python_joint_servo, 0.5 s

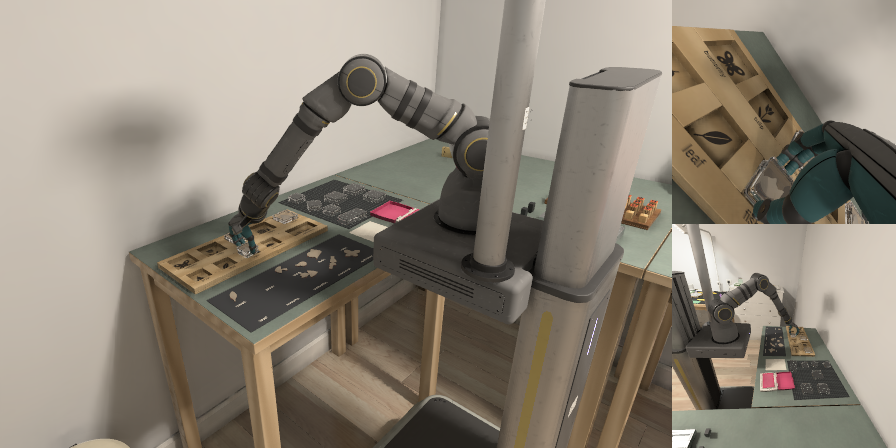R joints -36 53 3 89 105 -32 -81, 519 260 35, 2 -16 -99, 100 -1 2, 38, tips 13 13 105, 18 63 105, 3 64 106. Torso joints 594. Base. Camera -347 839 584, 62 -65 -44, -73 -68 -2
arm.servo_j([-0.629, 0.926, 0.051, 1.559, 1.841, -0.558, -1.415])
arm.gripper.move(0.038)
arm.move_thumb(0.013, 0.013, 0.105)
arm.move_index(0.018, 0.063, 0.105)
arm.move_middle(0.003, 0.064, 0.106)
torso.move(0.594)
base.move(0.000, 0.000, 0.000)

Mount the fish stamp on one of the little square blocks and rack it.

arm.servo_j([-0.631, 0.908, -0.001, 1.622, 1.734, -0.417, -1.236])
arm.gripper.move(0.022)
arm.move_thumb(0.013, 0.025, 0.103)
arm.move_index(0.017, 0.056, 0.103)
arm.move_middle(0.003, 0.059, 0.104)
